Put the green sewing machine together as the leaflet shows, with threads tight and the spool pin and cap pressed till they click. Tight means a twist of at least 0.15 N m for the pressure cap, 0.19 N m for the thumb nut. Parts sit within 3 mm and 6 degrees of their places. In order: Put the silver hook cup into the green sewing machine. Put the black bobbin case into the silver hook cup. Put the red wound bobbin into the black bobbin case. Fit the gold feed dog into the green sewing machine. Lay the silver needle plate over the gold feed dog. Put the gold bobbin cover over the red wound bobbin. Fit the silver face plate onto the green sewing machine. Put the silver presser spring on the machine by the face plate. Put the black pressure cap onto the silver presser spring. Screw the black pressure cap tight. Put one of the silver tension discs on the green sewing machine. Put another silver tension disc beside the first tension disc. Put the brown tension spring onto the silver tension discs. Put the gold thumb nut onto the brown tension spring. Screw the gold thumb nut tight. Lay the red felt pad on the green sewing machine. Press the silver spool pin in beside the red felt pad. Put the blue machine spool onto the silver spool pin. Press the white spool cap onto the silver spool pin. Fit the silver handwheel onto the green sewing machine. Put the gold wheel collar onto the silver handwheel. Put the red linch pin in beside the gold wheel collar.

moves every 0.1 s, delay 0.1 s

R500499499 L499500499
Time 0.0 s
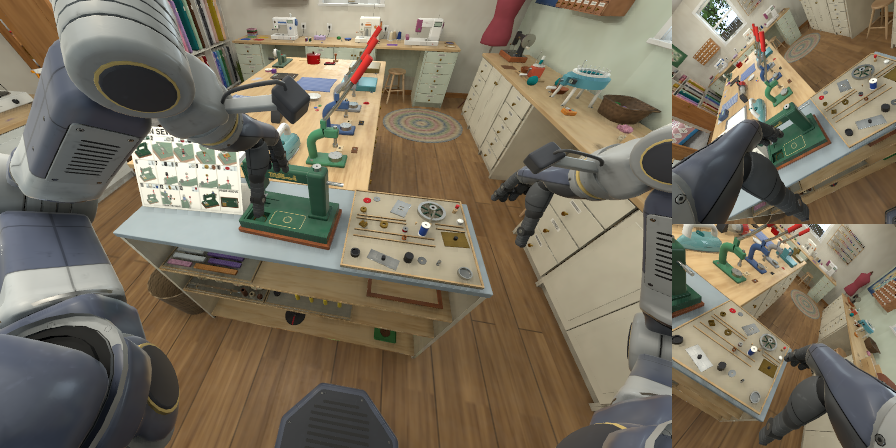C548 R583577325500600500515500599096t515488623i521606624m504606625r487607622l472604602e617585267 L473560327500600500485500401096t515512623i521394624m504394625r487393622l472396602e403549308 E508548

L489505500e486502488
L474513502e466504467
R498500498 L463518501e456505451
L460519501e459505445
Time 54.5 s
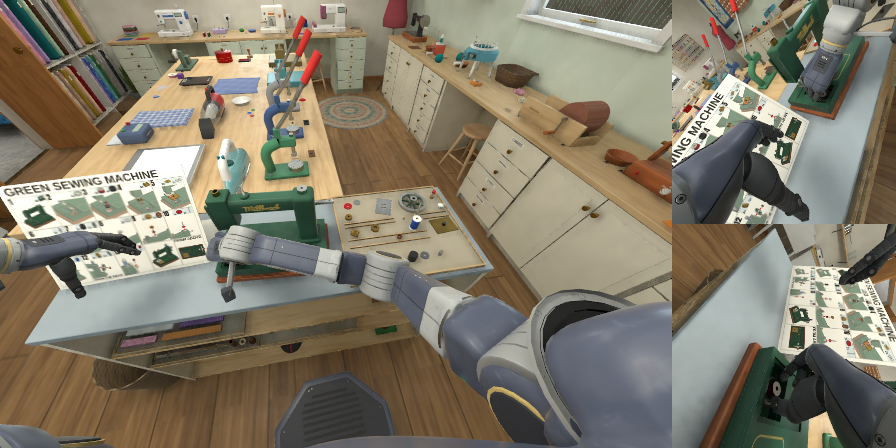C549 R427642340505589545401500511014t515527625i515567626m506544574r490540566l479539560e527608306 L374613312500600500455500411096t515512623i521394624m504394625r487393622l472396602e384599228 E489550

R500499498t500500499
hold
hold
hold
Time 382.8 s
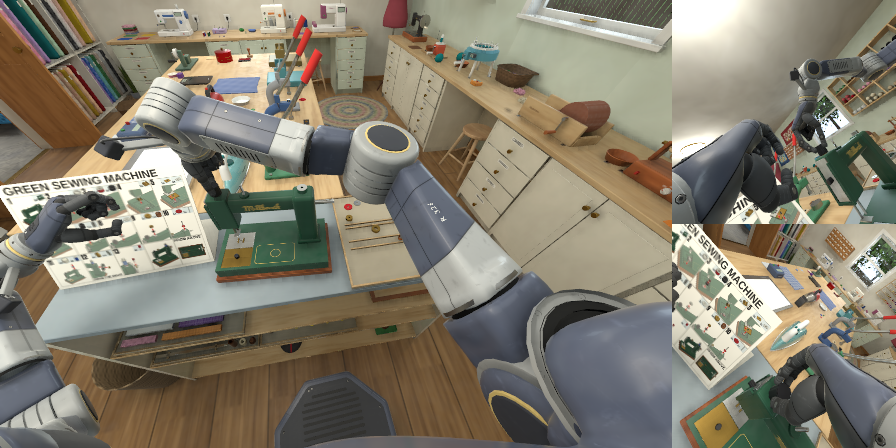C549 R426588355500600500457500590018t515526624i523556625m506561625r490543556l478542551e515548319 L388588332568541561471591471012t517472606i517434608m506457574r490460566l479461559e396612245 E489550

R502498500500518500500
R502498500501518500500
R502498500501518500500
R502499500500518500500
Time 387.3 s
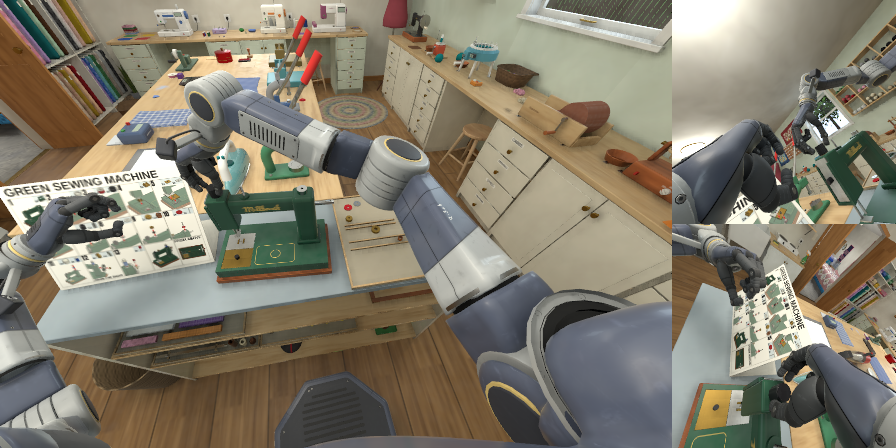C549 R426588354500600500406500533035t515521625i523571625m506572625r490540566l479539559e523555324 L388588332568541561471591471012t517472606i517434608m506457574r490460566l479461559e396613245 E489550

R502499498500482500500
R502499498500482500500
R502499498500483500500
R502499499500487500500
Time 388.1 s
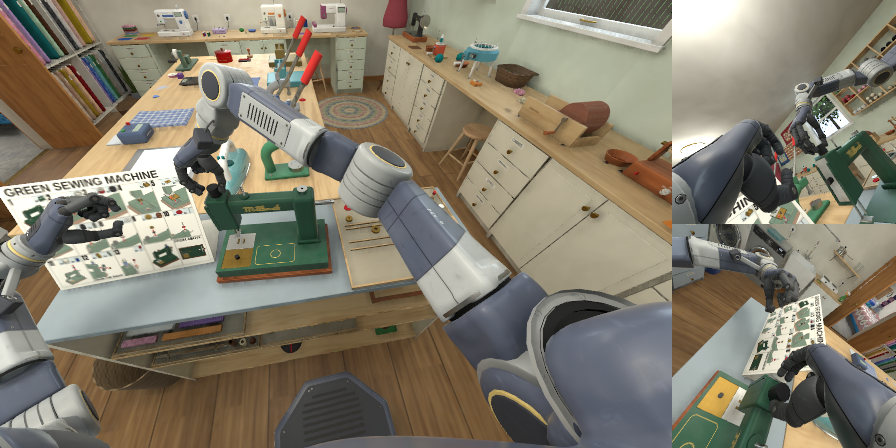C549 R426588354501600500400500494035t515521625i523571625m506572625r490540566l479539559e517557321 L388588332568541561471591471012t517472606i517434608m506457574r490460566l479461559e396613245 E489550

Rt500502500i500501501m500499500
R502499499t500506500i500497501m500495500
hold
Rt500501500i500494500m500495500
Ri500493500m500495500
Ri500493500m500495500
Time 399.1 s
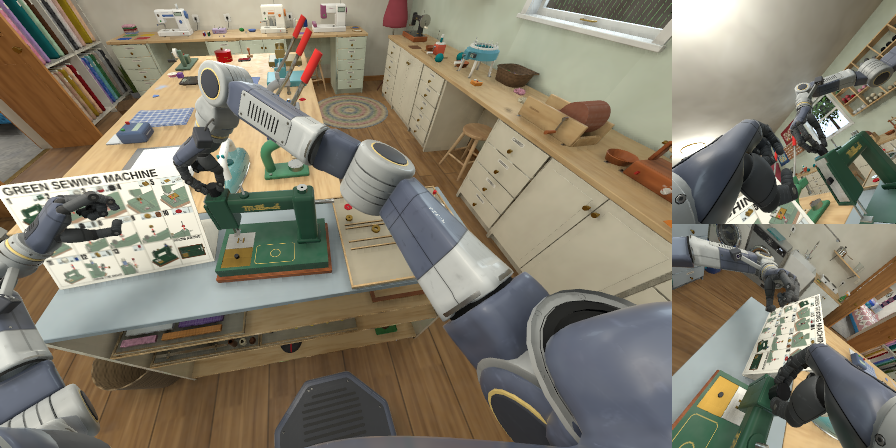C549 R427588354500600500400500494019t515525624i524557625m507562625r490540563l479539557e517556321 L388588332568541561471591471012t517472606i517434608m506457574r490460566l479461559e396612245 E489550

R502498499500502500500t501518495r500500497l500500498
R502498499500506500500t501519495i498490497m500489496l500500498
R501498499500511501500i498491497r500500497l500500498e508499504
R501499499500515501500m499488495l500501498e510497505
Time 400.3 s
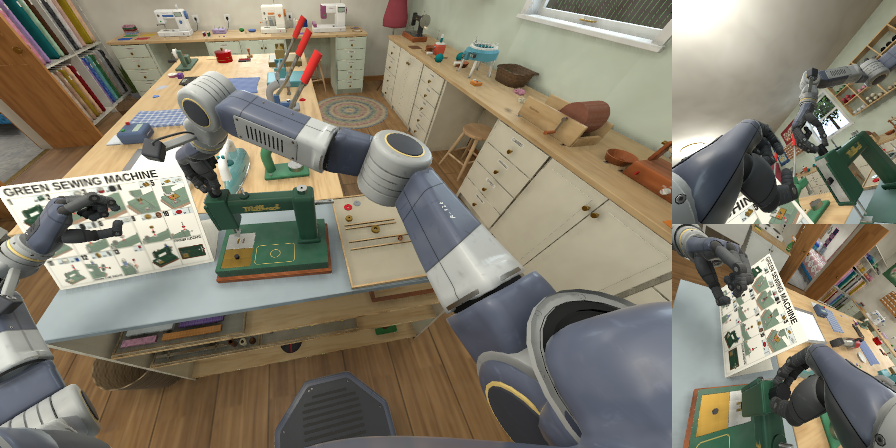C549 R426588354500600500414500551017t515526624i524555625m506561625r490542556l478542551e524553324 L388588332568541561471591471012t517472606i517434608m506457574r490460566l479461559e396613245 E489550

R500498500500518500500t501520494i498493497r500501500
R500498500501518500500t501523493i498492497m500488495
R501498500501518500500t502526492i497491497m500487494
R501498500500518500500t502529490i497490496m500486493
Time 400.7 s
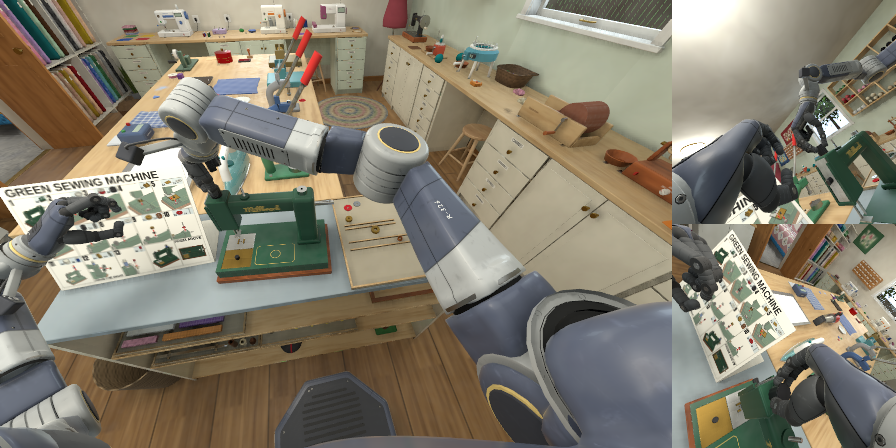C549 R425589354500600500431500573017t515525624i524555625m506561625r490543556l478542551e521550322 L388589332568541561471591471012t517472606i517434608m506457574r490460566l479461559e396613245 E489550

R501498499500518500500
R501498499500518500500
R501498499500518500500t503528490m499485493
R501498500500518500500e484494489
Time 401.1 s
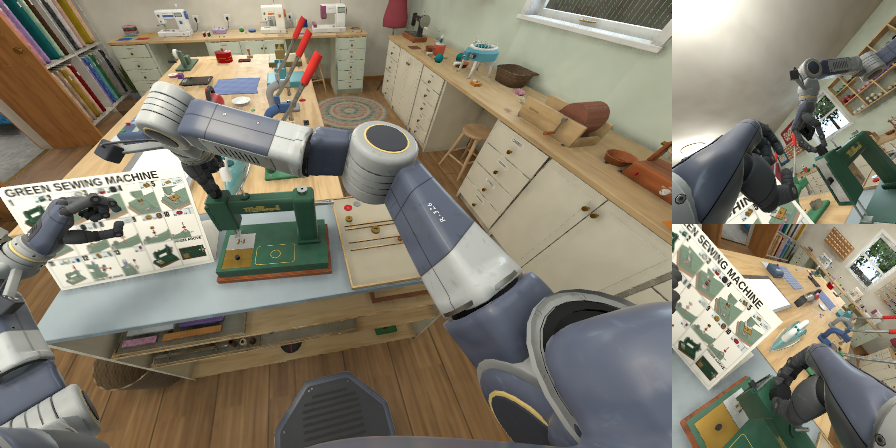C549 R425589354500600500454500589017t514526624i523555625m506561625r490543556l478542551e517548320 L388589332568541561471591471012t517472606i517434608m506457574r490460566l479461559e396613245 E489550

R501498500500517500500
R501498499500518500500
R501499499500518500500
R502498499500518500500
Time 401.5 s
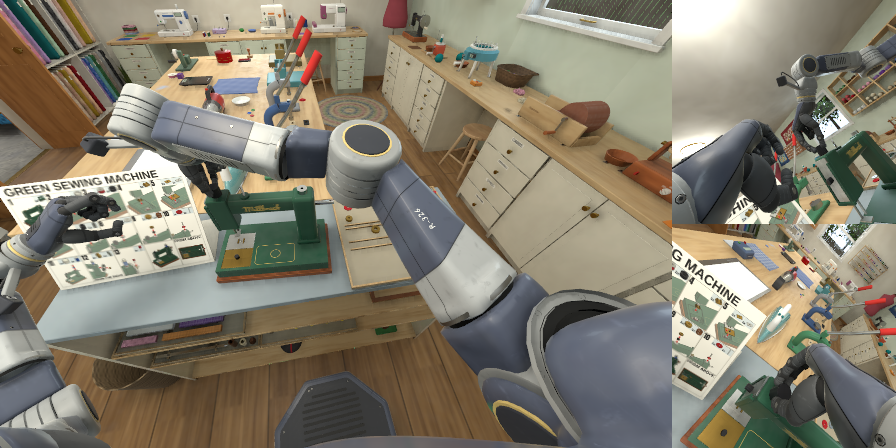C549 R425588355500600500480500598017t514526624i523555625m506561626r490543556l478542551e510546316 L388588332568541561471591471012t517472606i517434608m506457574r490460566l479461559e396613245 E489550

R502498499500518500500
R501498499500517500500
R502498499500515500500
R502498499500512500500
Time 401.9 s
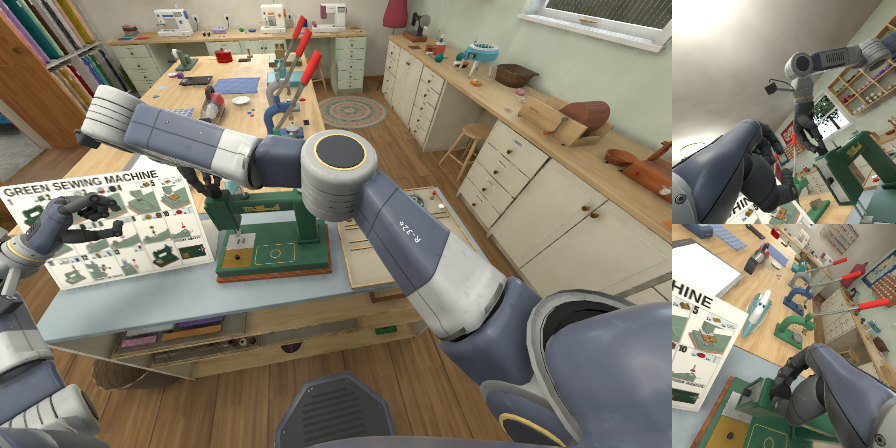C549 R426588355500600500509500600017t514526624i523555625m506562626r490543556l478542551e500546308 L388588332568541561471591471012t517472606i517434608m506457574r490460566l479461559e396613245 E489550

R502498499500507500500
Rt504525492i499492497m500485493
Rt504528490i498491496m500484492
hold
R501498498500500500500
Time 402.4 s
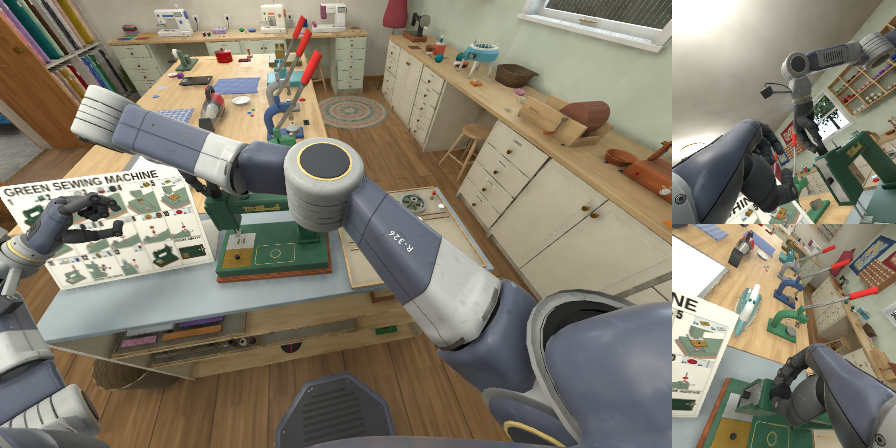C549 R426588355500600500515500599017t514526624i523555625m507561626r490543556l478542551e497547305 L388588332568541561471591471012t517472606i517434608m506457574r490460566l479461559e396613245 E489550

hold
Rt504526491i499492497
Rt502513497i500496499m499492497
Rt500499500i499500500m500499500
Rt500498500i499502500m500501500
Rt500497500i499503500m500503500
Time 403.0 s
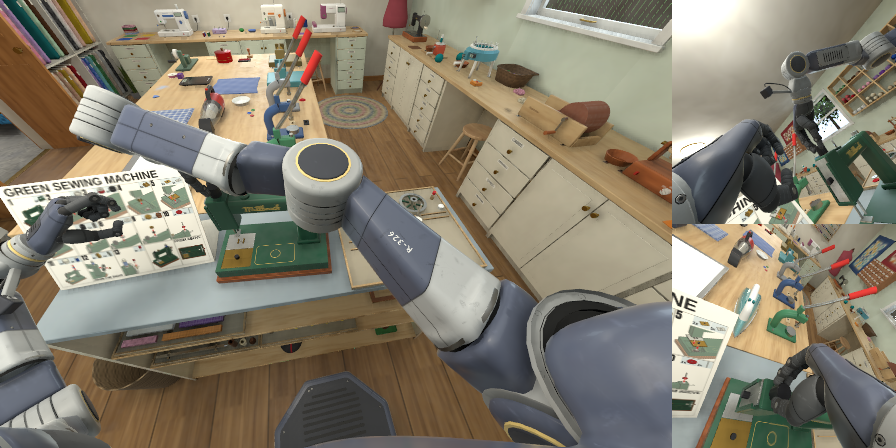C549 R426588355500600500516500599020t514525624i523556625m506563626r490543556l478542551e497547305 L388588332568541561471591471012t517472606i517434608m506457574r490460566l479461559e396613245 E489550

Rt500497500i500504500m500504500
Rt501493500i500513500m500509499r500499502l500499501
R503500499t501497500i501513500r500497503l501497503
Rt501500500m500505499r500498506l500498505
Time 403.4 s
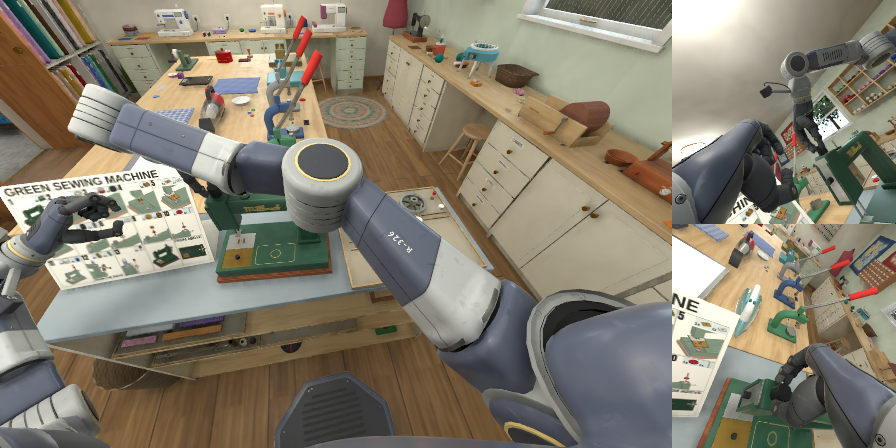C549 R425588355500600500515500599032t514520624i523564625m507569626r490542557l478541552e497547305 L388588332568541561471591471012t517472606i517434608m506457574r490460566l479461559e396613245 E489550

Rm500501500r500499504l500499503
Rr500500503l500500502
R503500498500498500500t500501500r500500502l501500502
R504500497500494500500r500500502
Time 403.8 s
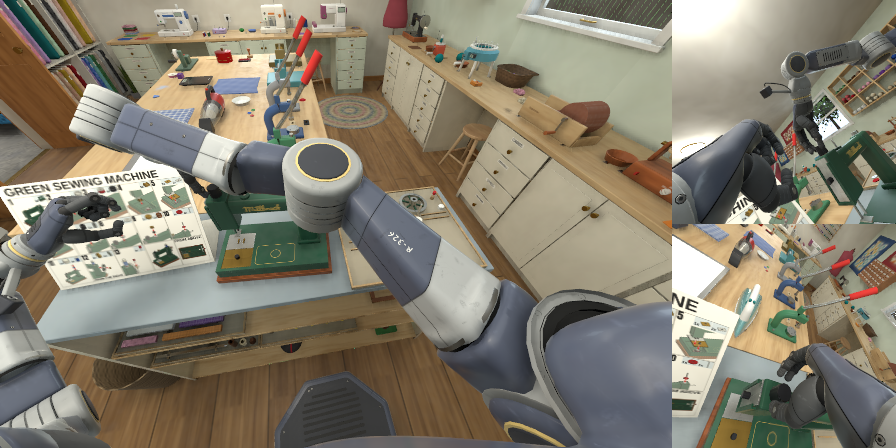C549 R426588355500600500515500599036t515521624i524571625m507572625r490540562l478539556e498547306 L388588332568541561471591471012t517472606i517434608m506457574r490460566l479461559e396613245 E489550

R504500497500489500500r500500502
R503499497500485500500r500500502l500500502e518497515
R502499497500483500500r500500502e519497514
R502499498500482500500l500500502e518499513
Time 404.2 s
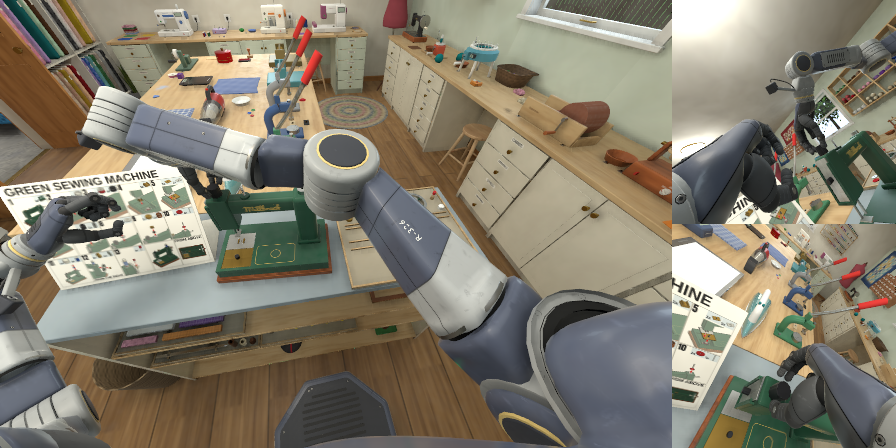C549 R426588355500600500497500600035t515521624i524571625m507572625r490540565l479539558e506546312 L388588332568541561471591471012t517472606i517434608m506457574r490460566l479461559e396613245 E489550

R501499498500482500500r500500501
R501499498500482501500
R502499498500482501500
R503499499500482500500
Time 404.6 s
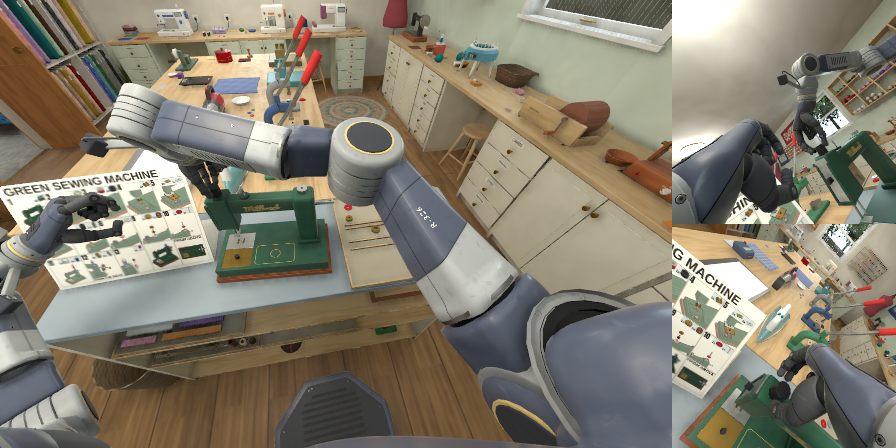C549 R426588354500600500473500596035t515521624i524571625m507572625r490540566l479539560e512546317 L388588332568541561471591471012t517472606i517434608m506457574r490460566l479461559e396613245 E489550

R502499498500482500500
R501499498500482500500
R502499498500482500500
R502500498499483501500e511504506
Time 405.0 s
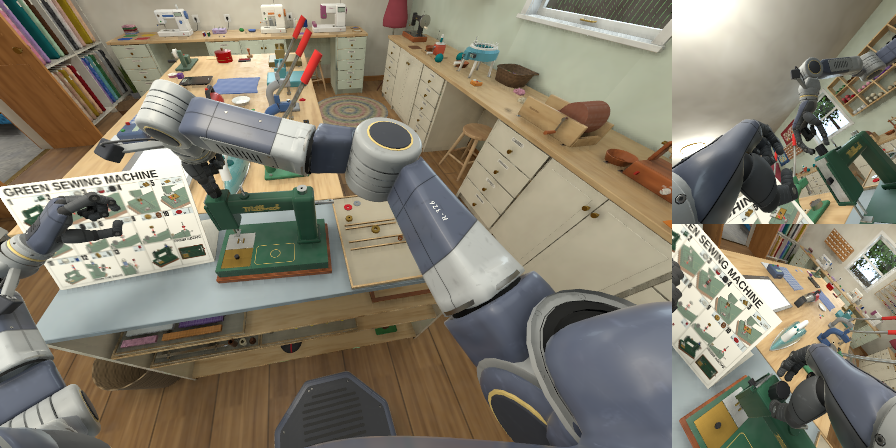C549 R426588354501600501447500585035t515521624i524571625m507572625r490540566l479539560e518548320 L388588332568541561471591471012t517472606i517434608m506457574r490460566l479461559e396613245 E489550

R502500499500483501500e509504505
R502499499500482500500e507506503
R502499499500482500500e505508503
R501499499500482500500e503508502
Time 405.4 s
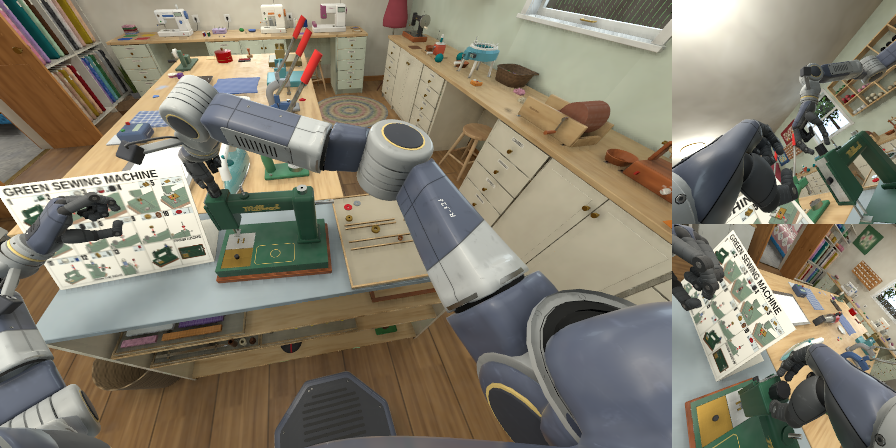C549 R426587354500600500426500568035t515521624i524571625m507572625r490540566l479539560e523549323 L388588332568541561471591471012t517472606i517434608m506457574r490460566l479461559e395612245 E489550

R501499498500482500500e502507501
R502499499500483500500
R502499499500482501500
R502500498500482501500
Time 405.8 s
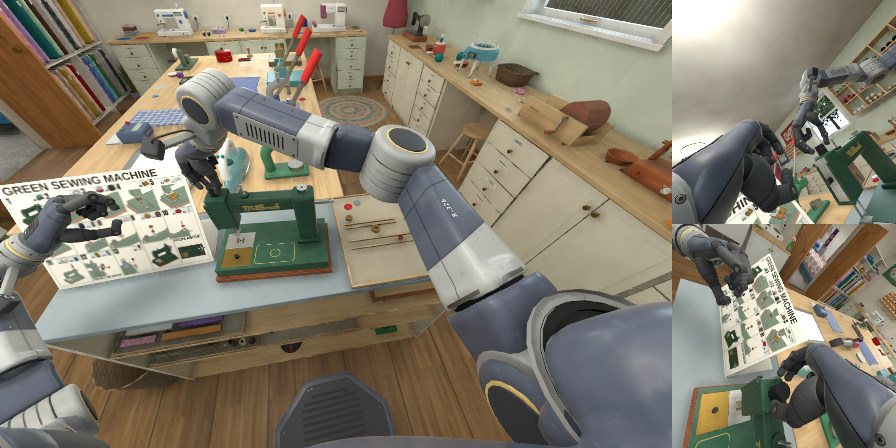C549 R426587354500600500411500546035t515521624i524571625m507572625r490540566l479539560e524552324 L388587332568541561471591471012t517472606i517434608m506457574r490460566l479461559e395612245 E489550

R503499498500482500500
R503499498500482500500
R502499499500482500500
R502499498500482500500
